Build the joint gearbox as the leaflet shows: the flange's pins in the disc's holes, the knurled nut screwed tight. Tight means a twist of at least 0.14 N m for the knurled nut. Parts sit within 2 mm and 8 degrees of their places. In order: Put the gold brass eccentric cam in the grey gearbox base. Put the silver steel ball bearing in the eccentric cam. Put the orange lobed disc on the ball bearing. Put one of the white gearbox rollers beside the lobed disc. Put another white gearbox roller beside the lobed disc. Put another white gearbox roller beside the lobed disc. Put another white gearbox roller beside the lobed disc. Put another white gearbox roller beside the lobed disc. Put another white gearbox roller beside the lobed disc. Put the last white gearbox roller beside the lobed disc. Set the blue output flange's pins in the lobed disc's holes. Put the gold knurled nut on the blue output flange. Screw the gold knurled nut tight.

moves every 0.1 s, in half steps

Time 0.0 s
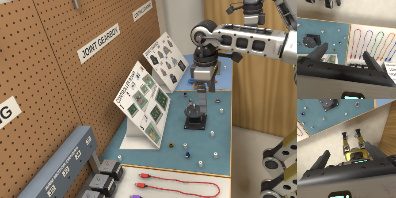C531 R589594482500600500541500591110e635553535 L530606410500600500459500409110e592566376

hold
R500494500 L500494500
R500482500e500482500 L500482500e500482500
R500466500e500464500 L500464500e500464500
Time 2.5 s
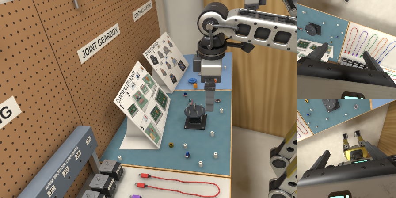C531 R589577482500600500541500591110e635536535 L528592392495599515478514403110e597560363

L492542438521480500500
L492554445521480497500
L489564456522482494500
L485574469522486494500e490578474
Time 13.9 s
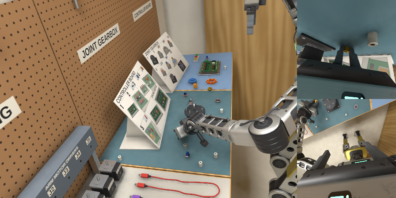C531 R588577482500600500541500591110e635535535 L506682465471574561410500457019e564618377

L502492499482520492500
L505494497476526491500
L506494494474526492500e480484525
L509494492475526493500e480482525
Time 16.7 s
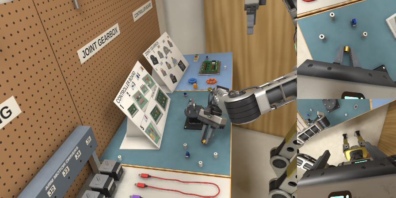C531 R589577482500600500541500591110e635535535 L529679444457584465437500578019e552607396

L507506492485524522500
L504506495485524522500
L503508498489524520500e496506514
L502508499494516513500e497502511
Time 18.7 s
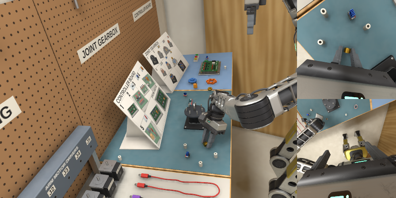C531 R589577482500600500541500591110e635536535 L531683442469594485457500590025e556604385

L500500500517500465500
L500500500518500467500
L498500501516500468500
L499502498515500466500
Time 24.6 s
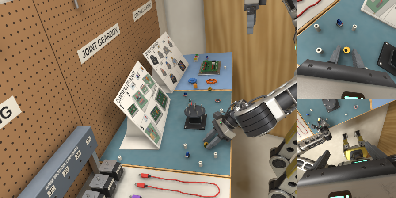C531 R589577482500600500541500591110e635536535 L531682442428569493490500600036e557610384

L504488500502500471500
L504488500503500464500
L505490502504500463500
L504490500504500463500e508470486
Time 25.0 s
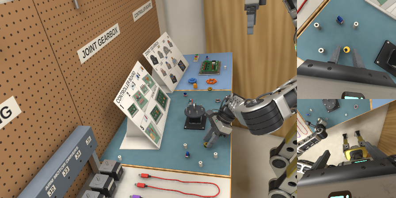C531 R589577482500600500541500591110e635536535 L532680442446584494490500600036e560604380

L503490501503500464500
L500490500504500466500
L500490500503500464500
L500488500504500463500
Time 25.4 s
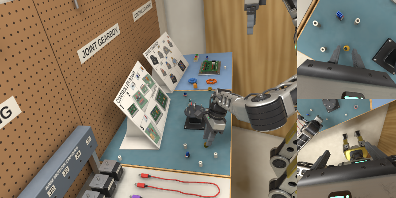C531 R589577482500600500541500591110e635535535 L532678443467594497491500600036e561600378

L498488501504500463500
L496490498503500464500
L496490500502500467500
L498494501503500480500
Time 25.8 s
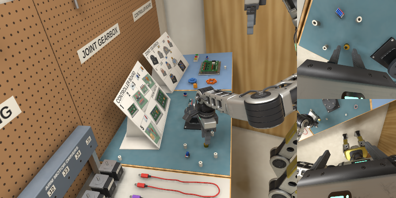C531 R589577482500600500541500591110e635535535 L531675442497600499491500600036e560598379

hold
hold
hold
hold
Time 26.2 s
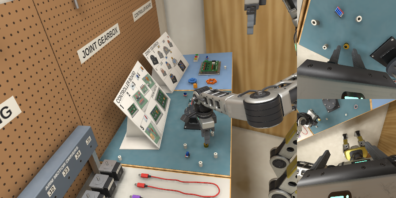C531 R589577482500600500541500591110e635535535 L531675443500600500491500600036e560599380

L502504499499486498500
L502510499499474498500
L500512500500470500500
L500512500500470500500
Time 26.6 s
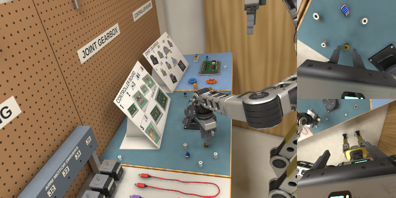C531 R589577482500600500541500591110e635535535 L531677443500600500473500596036e559599380

L502512499500470500500
L502514499500470500500
L500520500500478500500
L500526500500486500500e494504506
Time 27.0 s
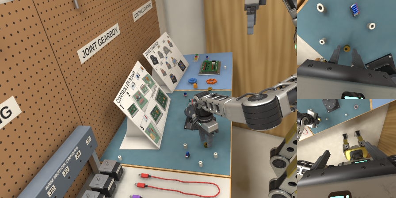C531 R589577482500600500541500591110e635535535 L531680442500600500456500590036e559601380

L500522500e497502506
L501510502e498500504
L500504500
L500502500
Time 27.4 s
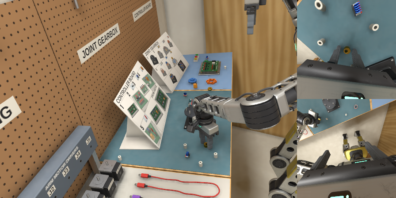C531 R589577482500600500541500591110e635535535 L531683442500600500454500589036e558601381

hold
L500500500500500500464
hold
hold
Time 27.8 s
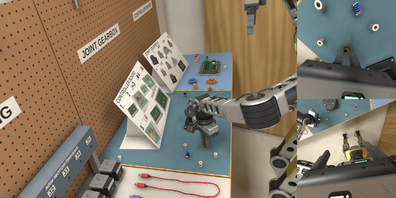C531 R589577482500600500541500591110e635535535 L531683442500600500454500589019e558601381

hold
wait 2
L500454504
L500410509
L498406522500508500500
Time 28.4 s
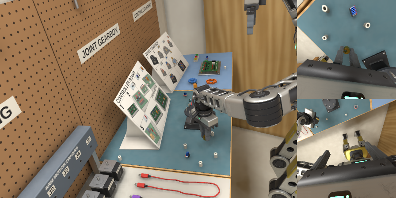C531 R589577482500600500541500591110e635535535 L531671444500600500454500589019e559598380

L498428533500518500500
L496452541500528500500
L495466544500534500500e481482539
L496476550500538500500e478482547
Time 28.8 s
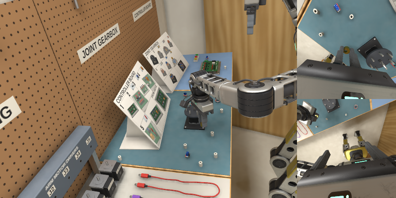C531 R589577482500600500541500591110e635535535 L531661453500600500475500597019e556594385

L496480553500538500500
L495482556500538500500
L496482558500538500500
L497484559500538500500
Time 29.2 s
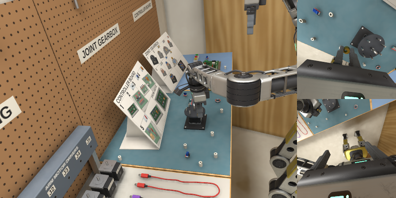C531 R589577482500600500541500591110e635535535 L530657464500600500500500600019e552592396

L496484558500536500500
L496484558500536500500
L496484558500538500500
L496482558501538502500e493488557
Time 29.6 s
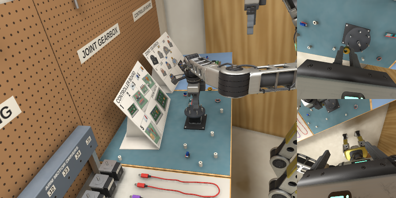C531 R589577482500600500541500591110e635535535 L529653478501600499532500595019e549591408

L495484556501536502500
L496496550502532499500
L498510540502526499500
L497510523500514500500
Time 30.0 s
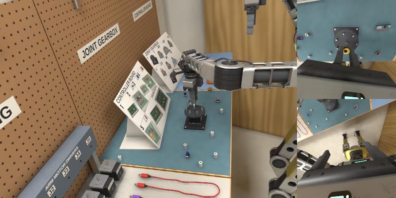C531 R589577482500600500541500591110e635536535 L528653487501600500551500586019e548591419

hold
hold
hold
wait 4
L500500500500502500500
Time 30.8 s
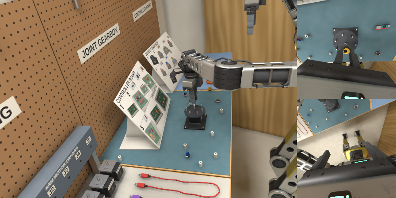C531 R589577482500600500541500591110e635536535 L528653488501600500552500585019e548591420

hold
hold
L499508498
L499516498
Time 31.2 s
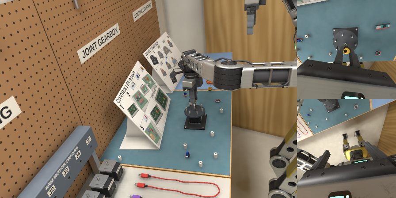C531 R589577482500600500541500591110e635536535 L528654488501600500553500585019e548591420

L499522498
L500524500
L500528500
L500530500
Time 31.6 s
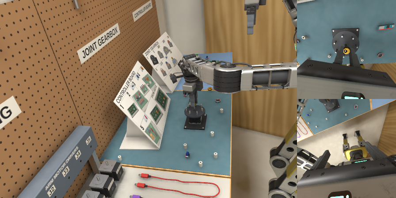C531 R589577482500600500541500591110e635536535 L528658488501600500553500585019e548594420

L500526500
L500520500
L500518500
L500518500
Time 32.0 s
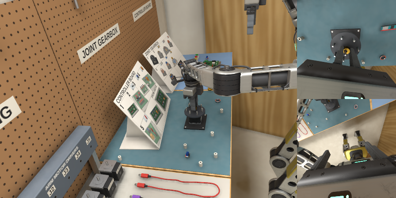C531 R589577482500600500541500591110e635536535 L528664488501600500553500585019e548597420

L500512500
hold
hold
L500502500500500500523
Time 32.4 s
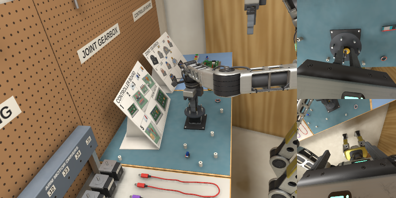C531 R589577482500600500541500591110e635536535 L528665488500600500553500585019e548597420

hold
hold
hold
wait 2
L502458508e503472501
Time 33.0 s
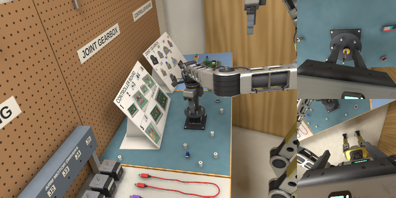C531 R589577482500600500541500591110e635536535 L528666488500600500553500585042e548597420

L506422519500498500500e504456511
L516434553501492502500e505468541
L528474581500486500500e507490572
L536506595500484500500e511506588
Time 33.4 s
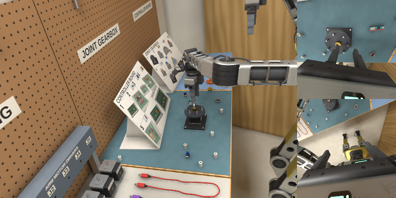C531 R589577482500600500541500591110e635535535 L530654495500600499549500587042e549591429

L542520594500484500500e517512582
L556522583501484502500e518512577
L569522573501484502500e520508564
L580522560502484499500e519506554
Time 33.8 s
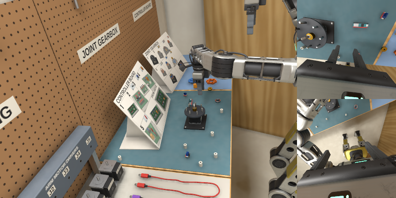C531 R589577482500600500541500591110e635536535 L543659516500600499537501593042e553594446

L587524547502484499500
L589530539500484500500
L582540531500486500500
L553554520
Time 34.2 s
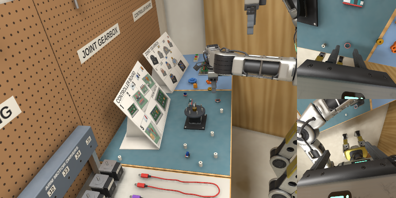C531 R589577482500600500541500591110e635535535 L561666526500600500526500597042e557597455

L520564507500498500500
L503544501
hold
hold
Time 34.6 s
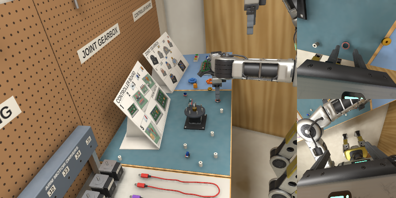C531 R588577482500600500541500591110e635535535 L564675527500600499525501597042e558602457

hold
hold
L498518497
L497534495
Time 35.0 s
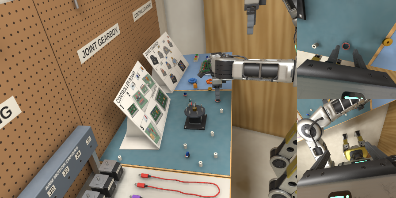C531 R589577482500600500541500591110e635535535 L564677526500600500525500597042e557602457

L500538496e501514497
L499532498e502510499
L500522500e502508499
L500512500
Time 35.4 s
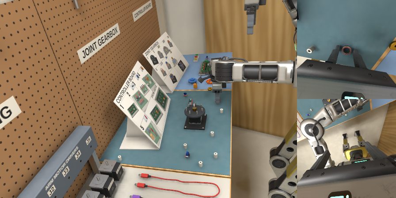C531 R589577482500600500541500591110e635536535 L564683526500600500525500597042e558606458

L500504500
hold
L500500500502500499460
L500500500502500499460
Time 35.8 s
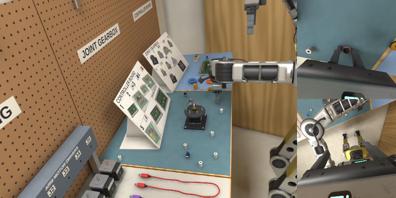C531 R589577482500600500541500591110e635536535 L564683526500600500525500597028e558606457

L500500500500500500466
hold
hold
hold
L499458498
